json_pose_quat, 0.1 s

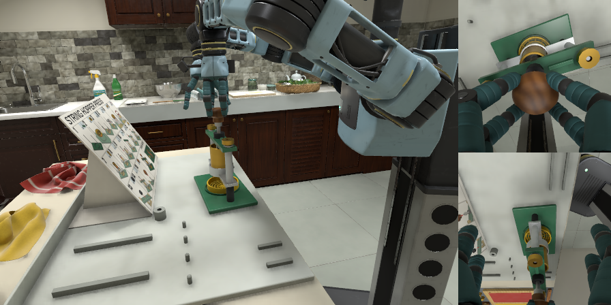R 528 -71 241, -10 24 -97, -92 -38 0, 112, tips 18 -66 131, 19 66 131, -19 66 131, -19 -66 131. L 454 89 249, 0 0 -100, 14 -99 0, 23, tips 20 18 130, 19 -21 130, -19 -17 130, -19 23 130. Base. Camera 295 754 377, 19 -92 -34, -98 -18 -4
{"right": {"position": [0.528, -0.071, 0.241], "rotation": [0.073, -0.825, 0.550, 0.108], "gripper": 0.112, "thumb": [0.018, -0.066, 0.131], "index": [0.019, 0.066, 0.131], "middle": [-0.019, 0.066, 0.131], "ring": [-0.019, -0.066, 0.131]}, "left": {"position": [0.454, 0.089, 0.249], "rotation": [0.002, -0.998, -0.069, 0.002], "gripper": 0.023, "thumb": [0.020, 0.018, 0.130], "index": [0.019, -0.021, 0.130], "middle": [-0.019, -0.017, 0.130], "ring": [-0.019, 0.023, 0.130]}, "base": [0.000, 0.000, 0.000]}

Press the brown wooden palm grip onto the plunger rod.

{"left": {"position": [0.454, 0.089, 0.252], "gripper": 0.008, "thumb": [0.018, 0.006, 0.126], "index": [0.022, 0.007, 0.117], "middle": [-0.016, 0.001, 0.122], "ring": [-0.016, -0.007, 0.116]}}
